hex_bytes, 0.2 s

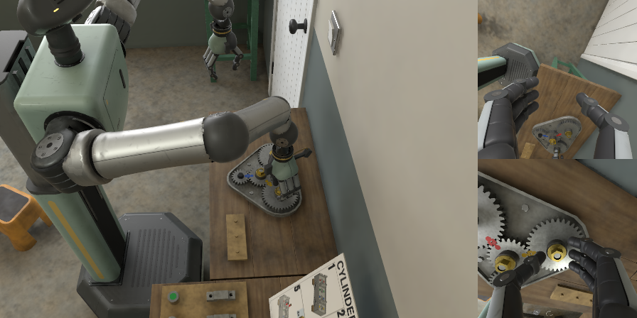R 120 1033 710, 3 100 -7, 51 -7 -86, 36, tips 0 -28 145, 23 25 146, 0 26 147, -23 25 146. L -59 900 1116, 0 100 0, 94 0 33, 60, tips 0 40 145, 23 -38 147, 0 -38 147, -23 -38 147. Base. Camera 1093, -1 78 62, 100 1 0

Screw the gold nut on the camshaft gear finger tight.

8037FE7FA7FE8007D8BAB8008127FF8008008008007DE8038007EF7FF800800800800800800888800800800800800800800800800800800800800800800
